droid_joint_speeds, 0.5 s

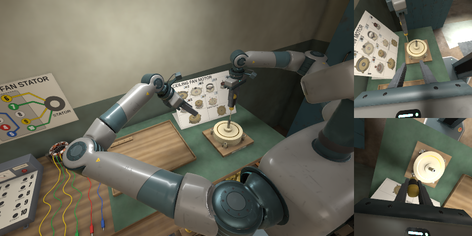R joints 98 41 -87 107 -81 97 53, 578 -203 195, -1 0 -100, -23 97 0, 29. L joints 92 46 -74 112 -66 68 -24, 549 76 277, 0 -65 -76, -100 1 0, 46. Torso joints 649. Base. Camera -31 391 775, 72 -29 -63, -43 -90 -8

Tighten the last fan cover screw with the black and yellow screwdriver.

[0.07, -0.01, 0.07, -0.04, 0.08, 0.10, -0.35, 1.00, 0.00, 0.00, 0.00, 0.01, 0.00, 0.00, 0.00, 0.64, 0.001, 0.000, 0.000, 0.000]
